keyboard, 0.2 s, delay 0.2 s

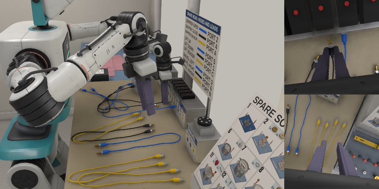R 22 395 730, 19 98 8, 39 0 -92, 27. L 113 602 1186, 8 100 2, 15 0 -99, 12. Base. Camera 1497, 0 43 90, 100 -1 0

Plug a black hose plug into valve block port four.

L> x12
